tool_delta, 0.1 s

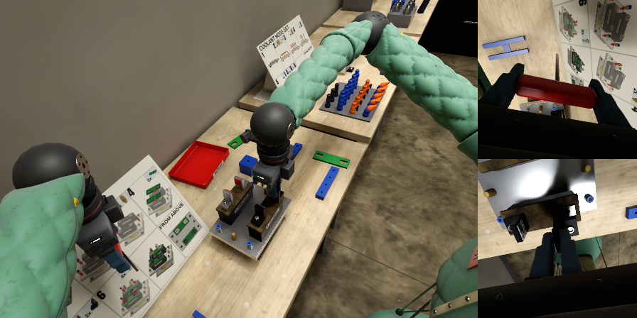R 32 542 434, 0 100 0, 55 0 83, 10. L -286 459 257, 0 100 0, -53 0 85, 83. Base. Camera 738, -7 70 72, 99 11 0

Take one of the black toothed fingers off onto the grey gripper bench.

R465499516500500500490 L499498499500500500477 B500500500
